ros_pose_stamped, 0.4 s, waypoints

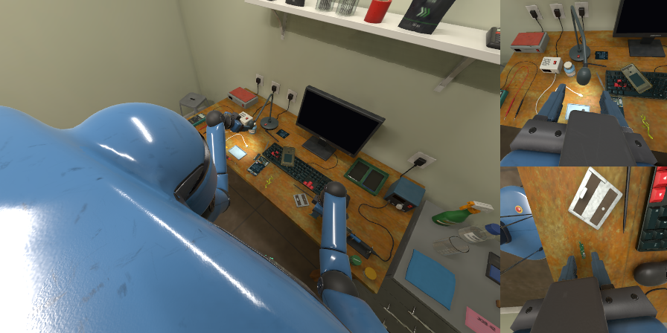R 520 32 54, 0 0 -100, 99 11 0, 30. L 533 567 277, 76 15 -63, 0 -97 -24, 66. Camera 81 52 851, 41 41 -81, 71 -70 0
right_pose: {position: {x: 0.5198, y: 0.0324, z: 0.0545}, orientation: {x: 0.668, y: 0.744, z: -0.001, w: 0.002}}
right_gripper: {position: 0.0300}
left_pose: {position: {x: 0.5330, y: 0.5672, z: 0.2772}, orientation: {x: -0.901, y: 0.050, z: -0.418, w: 0.107}}
left_gripper: {position: 0.0660}

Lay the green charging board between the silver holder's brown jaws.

right_pose: {position: {x: 0.5176, y: 0.0354, z: 0.0108}, orientation: {x: 0.668, y: 0.744, z: 0.000, w: 0.002}}
right_gripper: {position: 0.0220}
left_pose: {position: {x: 0.5331, y: 0.5673, z: 0.2772}, orientation: {x: -0.901, y: 0.050, z: -0.418, w: 0.107}}
